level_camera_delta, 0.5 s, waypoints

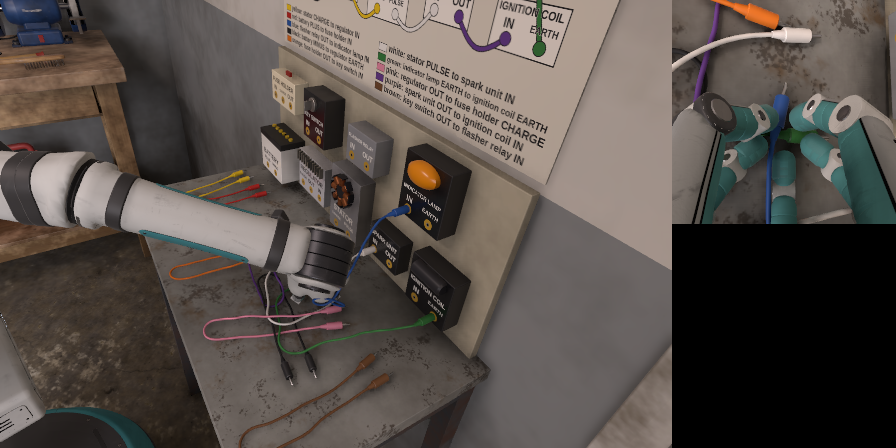R -13 527 562, -5 73 68, 97 21 -15, 26, tips 0 -20 146, 19 -6 147, 12 16 147, -13 18 148, -19 -6 146. Base. Camera 553, 3 59 80, 100 -5 0

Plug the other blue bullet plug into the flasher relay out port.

R500502500500500500482t500507501i492503500m495493499r506491498l510503500 B500500500
